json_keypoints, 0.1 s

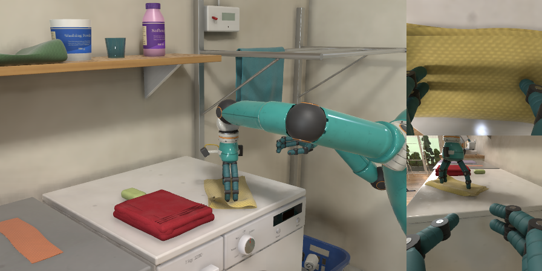R 473 150 922, 20 97 -17, 98 -19 8, 39, tips 0 -28 145, 12 28 146, -12 28 147. L 454 473 868, 0 0 -100, 76 -65 0, 120, tips 0 69 146, 12 -68 146, -12 -68 146. Camera -362 1394 1317, 69 -69 -23, -71 -71 0
{"right": {"points": [448.8, 33.8, 942.3, 443.7, 155.2, 919.3, 501.5, 144.1, 924.1], "thumb": [0.0, -28.4, 145.0], "index": [11.5, 27.6, 146.3], "middle": [-11.5, 27.9, 146.6]}, "left": {"points": [454.0, 473.3, 987.8, 507.2, 427.9, 867.8, 400.7, 518.6, 867.8], "thumb": [0.0, 68.8, 145.5], "index": [11.5, -68.1, 145.9], "middle": [-11.5, -68.1, 146.4]}}

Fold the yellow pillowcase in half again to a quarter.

{"right": {"points": [449.1, 34.3, 942.2, 444.0, 155.5, 919.1, 501.8, 144.5, 923.9], "thumb": [0.0, -28.5, 145.0], "index": [11.5, 26.8, 146.2], "middle": [-11.5, 27.1, 146.5]}, "left": {"points": [445.5, 480.3, 984.3, 503.1, 445.5, 863.6, 385.6, 515.8, 865.0], "thumb": [0.0, 66.5, 146.4], "index": [11.5, -67.1, 146.9], "middle": [-11.5, -67.9, 147.2]}}
